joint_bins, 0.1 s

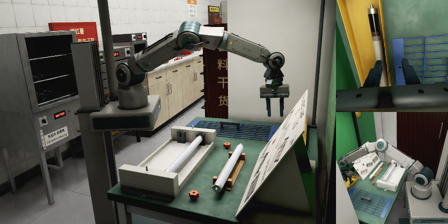R joints 35 60 40 67 -41 62 -61, 701 -171 109, 6 -3 -100, -93 36 -7, 38. Torso joints 571. Base. Camera 360 -1363 485, -9 96 -28, 99 8 -7

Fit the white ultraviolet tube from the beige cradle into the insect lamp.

138 119 128 146 129 119 128 88 128 128 128 128
